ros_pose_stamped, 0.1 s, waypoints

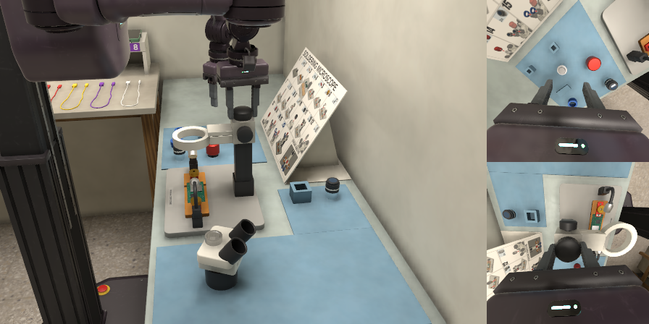R 385 5 239, -1 -1 -100, -99 -13 1, 47. L 359 316 153, 0 0 -100, -70 -72 0, 60. Base. Camera 269 -968 655, 10 86 -49, 99 -12 -1
right_pose: {position: {x: 0.3855, y: 0.0054, z: 0.2388}, orientation: {x: 0.751, y: -0.661, z: -0.002, w: 0.006}}
right_gripper: {position: 0.0469}
left_pose: {position: {x: 0.3589, y: 0.3161, z: 0.1534}, orientation: {x: -0.926, y: 0.377, z: 0.002, w: 0.002}}
left_gripper: {position: 0.0598}
base: {forward: 0.0000, left: 0.0000, turn_left: 0.000}

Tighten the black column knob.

right_pose: {position: {x: 0.3851, y: 0.0045, z: 0.2394}, orientation: {x: 0.631, y: -0.776, z: -0.002, w: 0.006}}
right_gripper: {position: 0.0411}
left_pose: {position: {x: 0.3589, y: 0.3160, z: 0.1534}, orientation: {x: -0.924, y: 0.381, z: 0.001, w: 0.000}}
base: {forward: 0.0006, left: -0.0001, turn_left: 0.000}
